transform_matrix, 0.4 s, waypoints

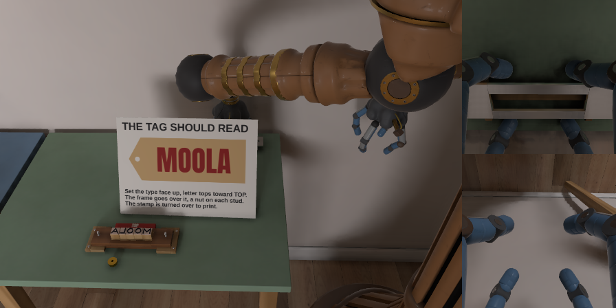R 366 -210 99, 16 2 -99, 98 13 16, 90, tips 0 -55 179, 54 0 179, 0 55 179, -54 0 179. L 738 99 18, 0 0 -100, -10 100 0, 95, tips 0 58 179, 57 0 179, 0 -57 179, -57 0 179. Base. Camera -194 789 973, 61 -45 -66, -61 -79 -3
right matrix: -0.129 0.978 0.163 0.366 0.992 0.127 0.020 -0.210 -0.001 0.164 -0.986 0.099; gripper: 0.090; thumb: 0.000 -0.055 0.179; index: 0.054 0.000 0.179; middle: 0.000 0.055 0.179; ring: -0.054 0.000 0.179
left matrix: -0.995 -0.097 0.000 0.738 -0.097 0.995 -0.001 0.099 0.000 -0.001 -1.000 0.018; gripper: 0.095; thumb: 0.000 0.058 0.179; index: 0.057 0.000 0.179; middle: 0.000 -0.057 0.179; ring: -0.057 0.000 0.179
base: 0.000 0.000 0.000

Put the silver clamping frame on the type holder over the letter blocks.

right matrix: -0.132 0.977 0.165 0.366 0.991 0.130 0.019 -0.210 -0.003 0.166 -0.986 0.099; index: 0.055 0.000 0.179; ring: -0.055 0.000 0.179
left matrix: -0.995 -0.097 0.001 0.738 -0.097 0.995 0.003 0.098 -0.001 0.003 -1.000 0.023; gripper: 0.096; index: 0.058 0.000 0.179; middle: 0.000 -0.058 0.179; ring: -0.058 0.000 0.179
